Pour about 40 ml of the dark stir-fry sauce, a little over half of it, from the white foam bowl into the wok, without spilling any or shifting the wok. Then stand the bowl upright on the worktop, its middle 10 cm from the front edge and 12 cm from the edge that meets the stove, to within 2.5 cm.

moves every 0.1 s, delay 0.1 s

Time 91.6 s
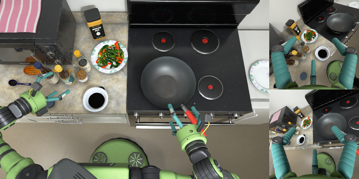C572 R538671285479550584596495527102e588699217 L421682313554550568584474452102e343703260

hold
R500498500 L500498500
R500492500e500492500 L500492500e500492500
R500482500e500483500 L500483500e500483500
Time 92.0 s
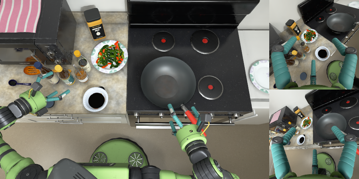C572 R538671285479550584596495527102e588699217 L421682313554550568584474452102e343703260

R500473500e500473500 L500473500e500473501
R500468500e501468502 L500467500e501469503
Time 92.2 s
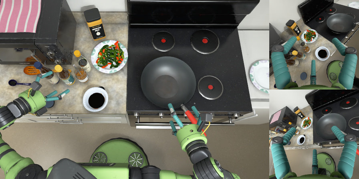C572 R538668285479550584596495527102e588694217 L421679313554550568584474452102e343699261

R500469499e501469502 L500469499e501470503
R500471500e501472502 L500472500e501473502
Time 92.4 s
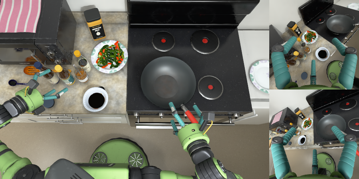C572 R538664285479550584596495527102e588691217 L421674313554550568584474452102e343696261

R500475500e500475500 L500475500e500475500
R500475500e500475500 L500475501e500475500
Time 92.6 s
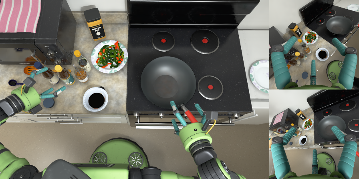C572 R538659284479550584596495527102e588687218 L421670313554550568584474452102e343692261

R500476500e500476499 L500476500e500476500
R500476500e500476500 L500476500e500476500
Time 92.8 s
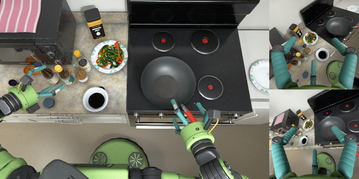C572 R538654285479550584596495527102e588680218 L421664313554550568584474452102e343686261

R500479500e499479499 L500479500e500478498
R500485500e499485497 L500485500e499483496
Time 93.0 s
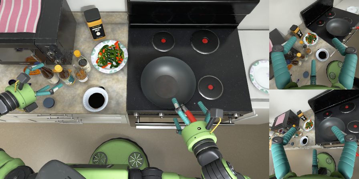C572 R538650284479550584596495527102e588677218 L421661313554550568584474452102e343682261

R500493500 Le499490496
hold
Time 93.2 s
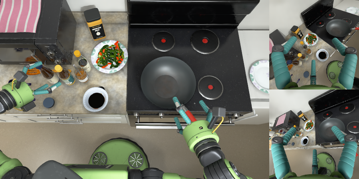C572 R539648285479550584596495527102e588675217 L421658313554550568584474452102e343680261

hold
hold
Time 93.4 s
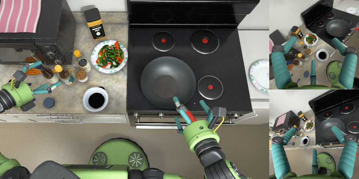C572 R538648284479550584596495527102e588675217 L421658313554550568584474452102e343679260

hold
R501500501
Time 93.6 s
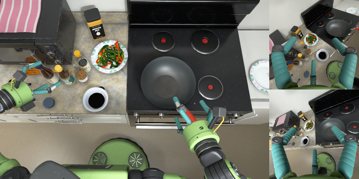C572 R538648285479550584596495527102e588675217 L421658313554550568584474452102e343679260

R502501502500500501500
R504504505499501502500
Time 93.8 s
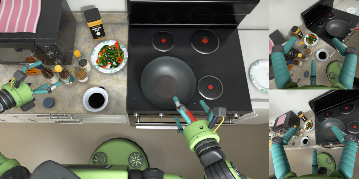C572 R539648285479550584596495527102e588675217 L421658313554550568584474452102e343679260

R506507508498502503500
R508511511497503504500e499510502
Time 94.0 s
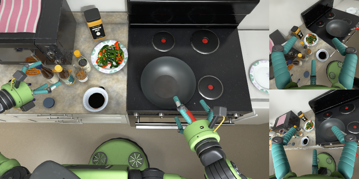C572 R539648285479550584596495527102e588675216 L421658313554550568584474452102e343679260

R510514514497503506500e497513503
R512518516497503507500e496519502
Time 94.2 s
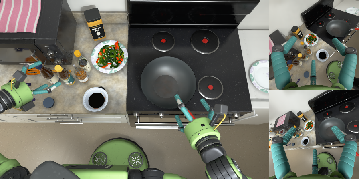C572 R540649287479551584597498525102e588676216 L421658313554550568584474452102e343679260

R513522519496503508500e495520501
R514527521495504508500e495522500
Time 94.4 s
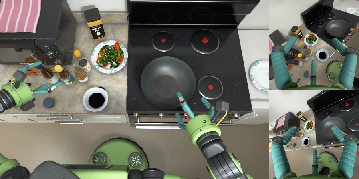C572 R542652289479551583597502524102e587679217 L421658313554550568584474452102e343679260

R514531523494504509500e493523504
R512537525494504509500e492527503
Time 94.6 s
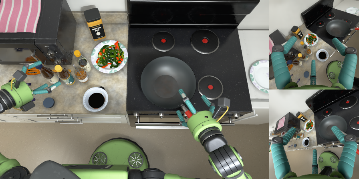C572 R545657293478553582597508521102e586684217 L421658313554550568584474452102e343679260

R509542526493503509500e490530505
R506548528493503509500e488531505
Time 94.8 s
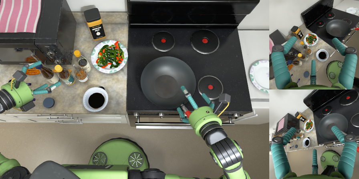C572 R546662296477554581597513519102e585687217 L421658313554550568584474452102e343679260

R501552528492502509500e487532507
R495558528492501509500e484534508
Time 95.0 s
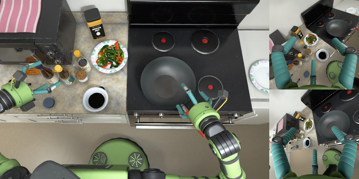C572 R547669301475556579597518517102e583692218 L421658313554550568584474452102e343679260

R488561527491500508500e483534510
R481564526491499508500e480535511
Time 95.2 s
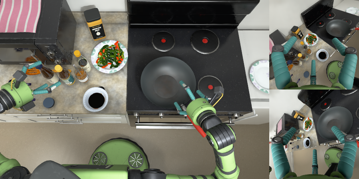C572 R547678306473559576596524515102e581697219 L421658313554550568584474452102e343679260

R473565525491498507500e478534513
R464565523492496506500e476534514
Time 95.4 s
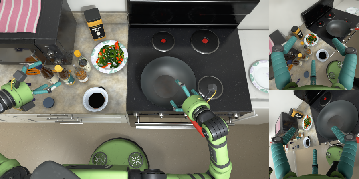C572 R544691311469562572594531514102e576705222 L421658313554550568584474452102e343679260

R456564521492494505500e475532515
R449562517493492504500e473531516
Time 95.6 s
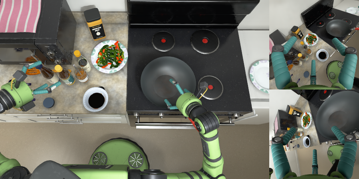C572 R538702315465564568593535515102e572711225 L421658313554550568584474452102e343679260

R442559514493491503500e472529516
R437555510494490502500e471528516
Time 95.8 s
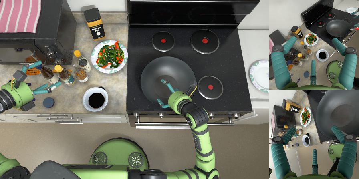C572 R530712318461566564591537517102e568715227 L421658313554550568584474452102e343679260

R433550506495489501500
R431545502497488500500
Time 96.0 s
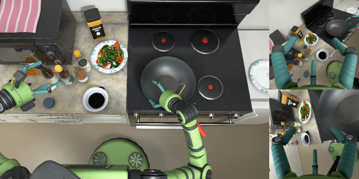C572 R522719319457567560590539520102e565718229 L421658313554550568584474452102e343679260

R430539499498487500500
R431534496499487500500
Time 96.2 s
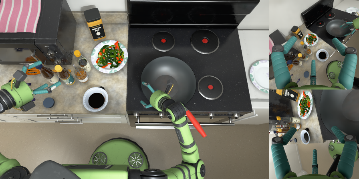C572 R508728320453569555588539526102e558723233 L421658313554550568584474452102e343679260

R433528493500487500500
R437524491500487499500e476513513
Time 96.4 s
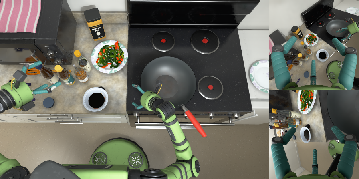C572 R500733320450569551586540531102e556724234 L421658313554550568584474452102e343679260

R442519489501488499500e479510513
R448515489502489499500e482507512
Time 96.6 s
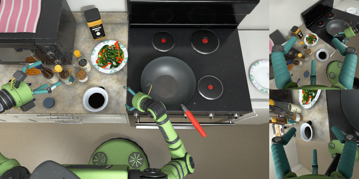C572 R487738318446570547583539539102e550728237 L421658313554550568584474452102e343679260

R455512489502490499500e484507509
R462509490502491499500e486505508
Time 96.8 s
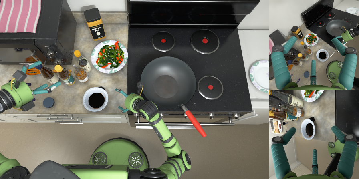C572 R478741316443570544581538544102e547729239 L421658313554550568584474452102e343679260

R469507491502493499500e488504507
R477505492501495499500
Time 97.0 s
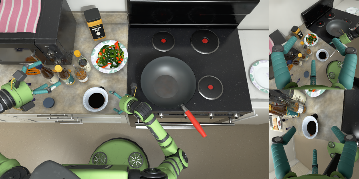C572 R473742315442570542580537548102e546729239 L421658313554550568584474452102e343679260

R485503495501497500500
hold
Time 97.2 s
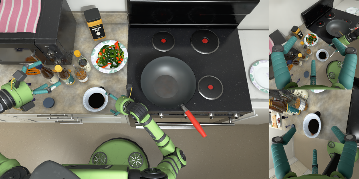C572 R469743313441570541578536551102e544730240 L421658313554550568584474452102e343679260

R497500499500499500500
hold
